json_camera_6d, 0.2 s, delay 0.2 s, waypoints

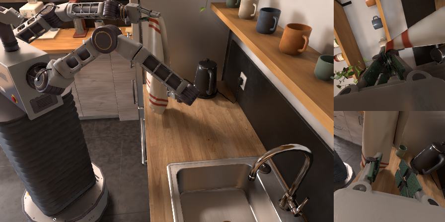R 36 -109 1226, -25 -17 95, 96 -14 22, 46. L -50 -459 1154, 98 17 -10, -7 79 61, 2. Camera 898, 1 -79 -61
{"right": {"position": [0.036, -0.109, 1.226], "rotation": [-0.100, -0.974, -0.201, 0.964, -0.145, 0.222], "gripper": 0.046}, "left": {"position": [-0.050, -0.459, 1.154], "rotation": [-0.180, 0.594, -0.784, -0.074, 0.787, 0.613], "gripper": 0.002}}

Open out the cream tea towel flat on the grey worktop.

{"right": {"position": [0.058, -0.159, 1.268], "rotation": [-0.193, -0.939, -0.286, 0.858, -0.302, 0.415], "gripper": 0.046}, "left": {"position": [-0.050, -0.459, 1.154], "rotation": [-0.188, 0.589, -0.786, -0.078, 0.789, 0.609], "gripper": 0.000}}
